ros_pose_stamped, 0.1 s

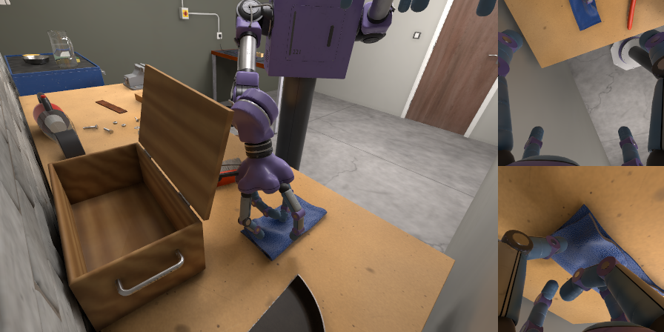R 771 -224 36, 23 21 -95, -65 76 1, 60, tips 0 -40 179, -23 0 138, 0 40 179, -68 0 179. L 685 -7 500, 0 0 -100, -44 -90 0, 195, tips 0 110 179, 110 0 179, 0 -110 179, -110 0 179. Camera 1196 -324 478, -84 7 -54, 5 100 5
right_pose: {position: {x: 0.7709, y: -0.2245, z: 0.0365}, orientation: {x: -0.344, y: 0.926, z: 0.058, w: 0.144}}
right_gripper: {position: 0.0601}
right_thumb: {thumb_x: 0.0000, thumb_y: -0.0401, thumb_z: 0.1790}
right_index: {index_x: -0.0225, index_y: 0.0001, index_z: 0.1375}
right_middle: {middle_x: -0.0003, middle_y: 0.0396, middle_z: 0.1788}
right_ring: {ring_x: -0.0678, ring_y: 0.0000, ring_z: 0.1790}
left_pose: {position: {x: 0.6851, y: -0.0071, z: 0.5003}, orientation: {x: -0.974, y: 0.225, z: 0.001, w: 0.001}}
left_gripper: {position: 0.1954}
left_thumb: {thumb_x: 0.0000, thumb_y: 0.1098, thumb_z: 0.1788}
left_index: {index_x: 0.1099, index_y: 0.0000, index_z: 0.1788}
left_middle: {middle_x: 0.0000, middle_y: -0.1099, middle_z: 0.1788}
left_ring: {ring_x: -0.1099, ring_y: 0.0000, ring_z: 0.1788}

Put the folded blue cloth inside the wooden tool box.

right_pose: {position: {x: 0.7701, y: -0.2240, z: 0.0253}, orientation: {x: -0.345, y: 0.929, z: 0.048, w: 0.127}}
right_gripper: {position: 0.0602}
right_index: {index_x: -0.0228, index_y: 0.0001, index_z: 0.1373}
right_middle: {middle_x: -0.0002, middle_y: 0.0398, middle_z: 0.1793}
right_ring: {ring_x: -0.0675, ring_y: 0.0000, ring_z: 0.1789}
left_pose: {position: {x: 0.6850, y: -0.0069, z: 0.5003}, orientation: {x: -0.974, y: 0.225, z: 0.001, w: 0.000}}
